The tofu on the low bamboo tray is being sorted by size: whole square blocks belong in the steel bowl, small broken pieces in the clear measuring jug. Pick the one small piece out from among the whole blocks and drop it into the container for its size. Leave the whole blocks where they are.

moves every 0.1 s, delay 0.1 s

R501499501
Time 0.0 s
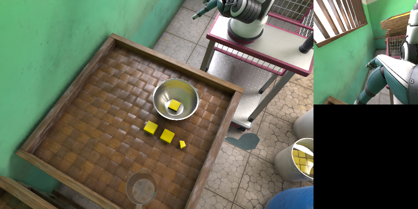C564 R543662437430566526540507591096t515488623i521606624m504606625r487607622e609565456

Rm500498500
Ri498500500m500481499r500489501
Ri496500500m500456485r500458494
R502498500i495500500m502446462r502437467
Rm502461457r503451448
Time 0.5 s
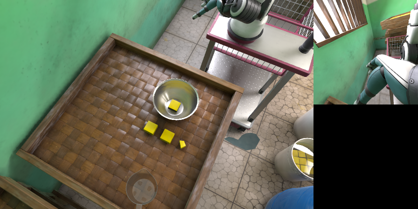C564 R543662437430567526540507591085t515488623i518605624m504571616r487575619e609565456

Ri498500500m502484470r502480459
Rr501497480
Rm500499494r500499493
Rt500501500i500499500m500500496r500500495
R501502495500499500500t500512501i500489501m500500497
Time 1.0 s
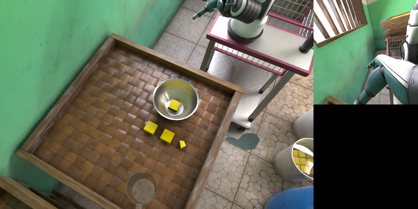C564 R543662437430567526540507591072t515488623i515605624m506544576r490539569e609565456

R500507487500498500500t500515501i500487501
R498514476500497499500t500514501i500485501
R497519465500495499500t500513500i500486500
R496523457501493499500t500505500i500495500
R496526454501491498500t500515499i500487499m500500498r500500498
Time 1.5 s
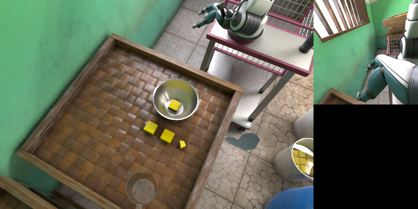C564 R542669425429567522535506594041t515508624i515584625m506544574r490540566e604566446

R496526455500490498500t500505500i500497500m500499500r500500499
R495526454500489498500t500510499i500489499m500500499r500500499
R495526453500489498500t500498500i500503500m500500501r500500501
R496525454501489497500
R496526455501489497500
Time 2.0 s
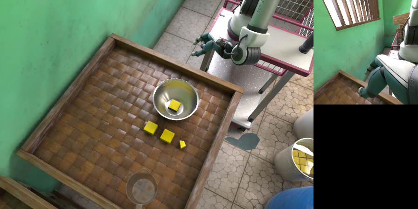C564 R539683400429570511518503598029t515516624i515577625m506544574r490540566e594572422

R495526454500488497500
R495525455500488498500
R495525455500489498500
R495526454501489498500
R495526453500489497500
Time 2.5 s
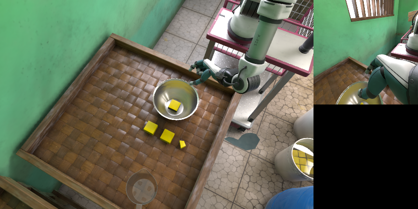C564 R535698375432573498498501600033t515514624i515580625m506544574r490540566e588583402

R495526454500489497500
R495527453500490498500
R495525455500491499500
R495524457500492499500
R496520464500493499500
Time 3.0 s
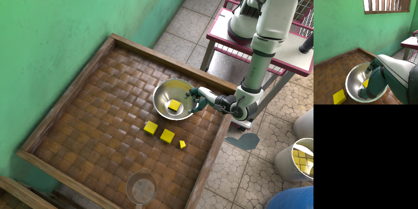C564 R533712350436576488481500598033t515514624i515580625m506544574r490540566e583597386

R497516471500495499500
R499508483
R500502493500498500500
hold
hold
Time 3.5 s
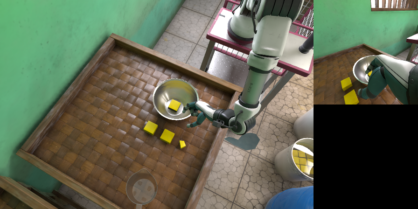C564 R531719339438577484475499597033t515514624i515580625m506544574r490540566e582606378

hold
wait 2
R501497501
hold
R501497501
hold
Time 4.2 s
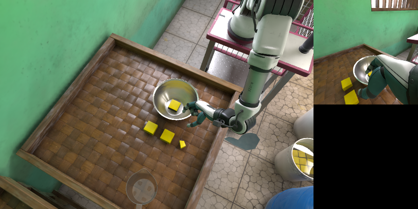C564 R531718339438577484475500597033t515514624i515580625m506544574r490540566e582606378

hold
R500507494500501500500
R500516486
R499527477500502500500
R499535472499503500500
R498543471499503500500
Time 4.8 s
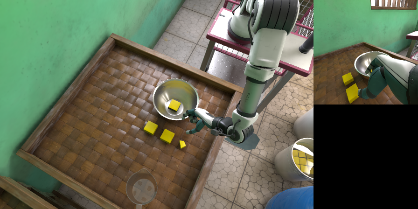C564 R531727332437577486477500597033t515514624i515580625m506544574r490540566e581613373

R499546475500502500500
R499545483500501500500
R500541489
R500533494499500500500
R501522498
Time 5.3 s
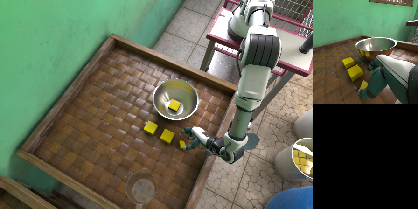C564 R530750322437577488481500598033t515514624i515580625m506544574r490540566e579637361

R500511500
hold
hold
R501498501
Rt500506500i500494500
Rt500512500i500488500
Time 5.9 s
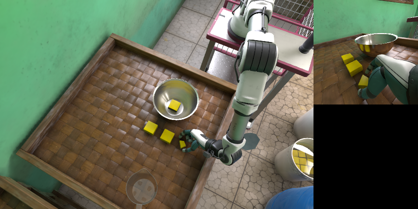C564 R530755322437577487480500598033t515514624i515580625m506544574r490540566e579642359

R502499500t500512500i500489500
Rt500510500i500490500
Rt500499500i499500500m500500499r500500499
Rt500499500i500499500
Rt500501500i500498500m500500498
Rt500502500i500498500r500500499
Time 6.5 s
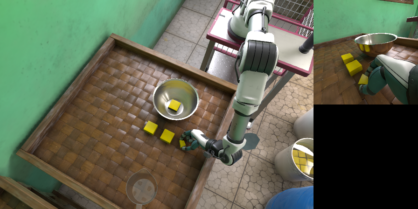C564 R530755322437577487480500598017t515525624i515568625m506544573r490540565e579642359

R500497500
R500491500t500502500i500498500
R499484499
R496475496500499501500
R493471493500498501500t500502499i500498499
R492473492500496501500i500497499
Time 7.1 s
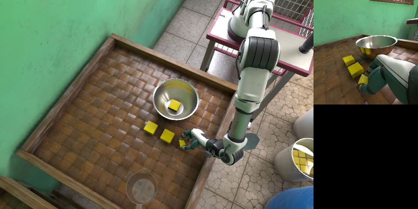C564 R529749321437577487480500598015t515526625i515568626m506543572r490540565e579639360

R493479493500494501500
R497488496t500502500i500498500
R500495499
hold
hold
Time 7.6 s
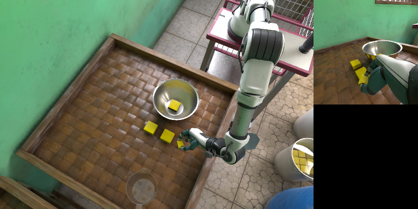C564 R527741318437576483474500597013t515527624i515567625m506543572r490540565e579633362

R497491497500496501500
R492483492500492501500
R487475487499487502500
R484472484499484502500
R483471483500482503500
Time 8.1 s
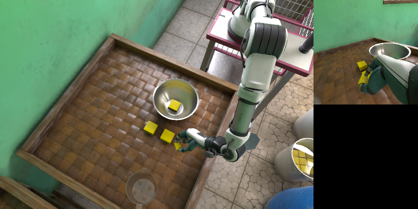C564 R523735314438575476464499593013t515527624i515567625m506543572r490540565e580629364

R481473482500481503500
R481475481499480504500
R481477481499480503500
R481479481500480503500
R480479481499480503500
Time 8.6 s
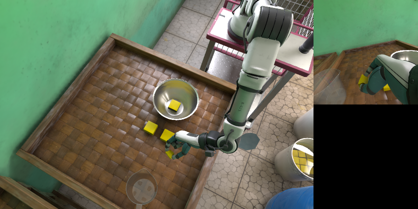C564 R512721302448572454432497573013t515527624i515567625m506543572r490540565e579619369

R480482480499480503500
R478483479499480503500
R477486478499480503500
R476487477499480504500
R473490475499480504500
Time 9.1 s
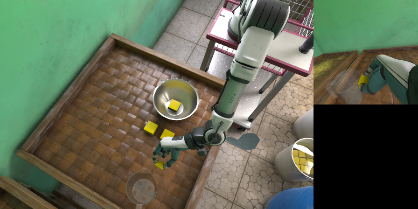C564 R501713290463569438411493544013t515527624i515567625m506543572r490540565e576615373

R474495473499480503500
R472503472499481503500e480522496
R472509471499482503500e482530491
R477514477499486502500e485531490
R484513484499490501500e487526493
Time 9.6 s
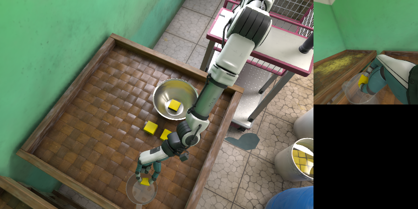C564 R488715275482568428402488513013t515527624i515567625m506543572r490540565e567623372

R492509491499494501500e491517496
Re495508499
hold
hold
hold
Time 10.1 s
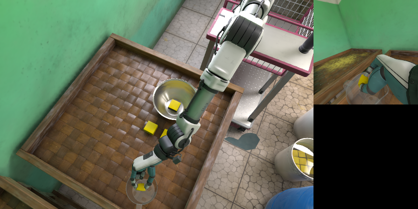C564 R485718272487567427401487506013t515527624i515567625m506543572r490540565e564630370

Rt500499500i500501500
Rt500494500i500506500m500500502r500500501
Rt500492500i500508500
Rt500493500i500507500r500500501
Rr500500501
hold
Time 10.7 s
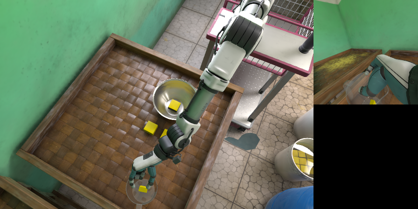C564 R485718272487567427401487506025t515519624i515575626m506543574r490540566e563630370

hold
R501496501t500495500i500505500
R502489502t500483500i500517500e507495499
R503479504t500474500i500526499e513488499
R508468511t500478499
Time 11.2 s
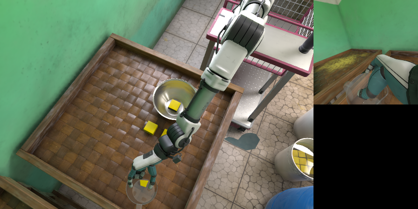C564 R485716272487567427401487506043t515507625i515588626m506543574r490540566e564629370

R511462519t500486498i500513498
R514462526
R516466529
R515473526
R512482520
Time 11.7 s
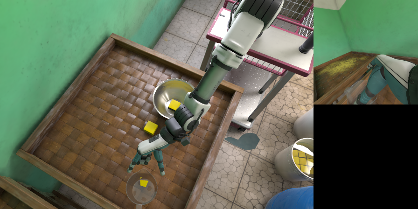C564 R491699284487567427401487506072t515488623i515606624m506543574r490540566e570611379

R507491510
R503496504
hold
hold
hold
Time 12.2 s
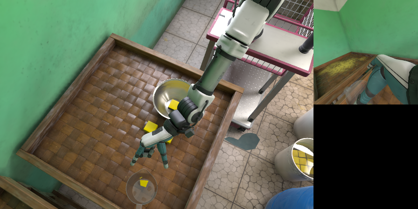C564 R493696288487567427401487506072t515488623i515606624m506543574r490540566e572605383

hold
hold
hold
hold
hold
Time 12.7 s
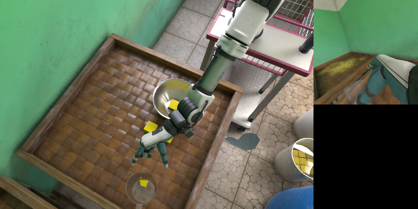C564 R493696288487567427401487506072t515488623i515606624m506543574r490540566e572605383

done
